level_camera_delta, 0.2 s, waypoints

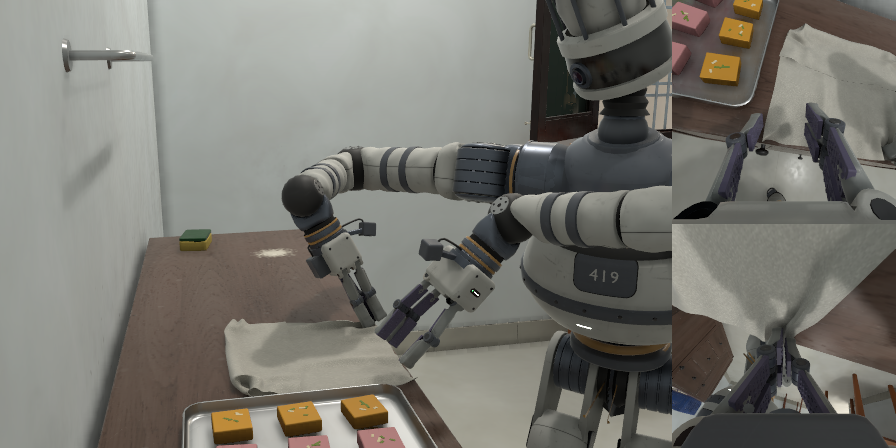R 52 415 1113, 47 88 -6, -34 25 91, 1. L 88 384 916, -66 75 -9, -34 -19 92, 52. Camera 1238, 0 23 97, 100 1 0

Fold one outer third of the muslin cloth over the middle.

R499503500500500500499 L496516509500498500488
